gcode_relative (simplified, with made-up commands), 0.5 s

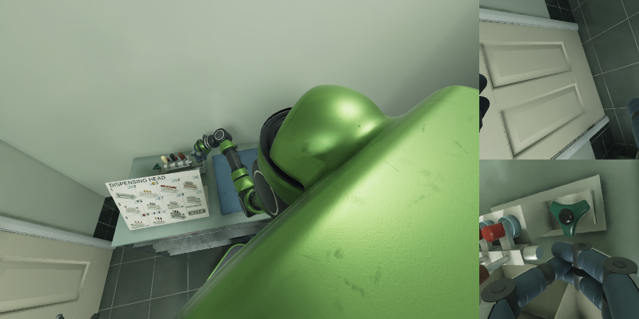R 599 -333 163, 35 26 -90, -64 -63 -44, 0, tips 0 3 141, 12 2 145, -12 2 145. L 427 421 110, 68 18 -71, -68 -18 -71, 126, tips 0 75 145, 12 -74 147, -12 -74 147. Base. Head -52 55. Camera 77 -58 919, 35 -45 -82, -79 -61 0

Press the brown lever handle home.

T1 G91 G1 X-23.8 Y-35.7 Z50.8 A-2.0 B1.6 C1.1 S0.0
T1 M100 (thumb) 0.0 -26.4 12.1
T1 M100 (index) 0.0 22.0 8.5
T1 M100 (middle) 0.0 22.5 8.5
